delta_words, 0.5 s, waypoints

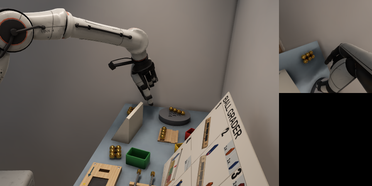R 48 407 973, 39 92 -10, -16 17 97, 46, tips 21 20 177, 22 112 178, 9 62 105, -14 57 94, -30 56 85. Base. Camera 484, 1 37 93, 100 -3 0

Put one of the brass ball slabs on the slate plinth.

R left 65 down 13 away 12 tipaway 7 cw 15 tipright 2 open 1t499500500i500500500m500500500r500500500l500500500 B500500500
